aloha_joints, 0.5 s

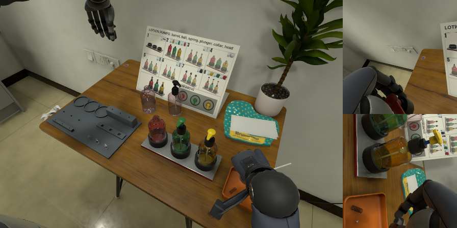R joints 0 30 6 138 30 -91 -26, 435 -302 100, 25 -37 -90, 80 60 -3, 1, tips 16 36 125, 16 59 125, 6 44 68, -10 41 60, -21 40 55. L joints 116 31 -104 78 75 -93 87, 652 234 331, 0 0 -100, -71 -70 0, 21, tips 15 -27 124, 21 -65 126, 4 -62 125, -13 -57 121, -28 -60 109. Torso joints 621. Base. Camera 136 -197 604, 64 27 -72, 37 -93 -1
[2.027, 0.536, -1.822, 1.356, 1.309, -1.626, 1.517, 0.22, 0.015, -0.027, 0.124, 0.021, -0.065, 0.126, 0.004, -0.062, 0.125, -0.013, -0.057, 0.121, -0.028, -0.060, 0.109, -0.005, 0.528, 0.102, 2.406, 0.516, -1.586, -0.462, 0.01, 0.016, 0.036, 0.125, 0.016, 0.059, 0.125, 0.006, 0.044, 0.068, -0.010, 0.041, 0.060, -0.021, 0.040, 0.055, 0.621, 0.000, 0.000, 0.000]

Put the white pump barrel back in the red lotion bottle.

[2.028, 0.537, -1.822, 1.358, 1.309, -1.628, 1.517, 0.06, 0.018, -0.048, 0.118, 0.021, -0.049, 0.120, 0.004, -0.057, 0.123, -0.013, -0.058, 0.121, -0.028, -0.060, 0.109, 0.339, 0.340, -0.056, 2.214, 0.298, -1.751, -0.165, 0.00, 0.017, 0.042, 0.124, 0.017, 0.054, 0.124, 0.006, 0.044, 0.068, -0.011, 0.041, 0.060, -0.021, 0.040, 0.055, 0.620, 0.000, 0.000, 0.000]
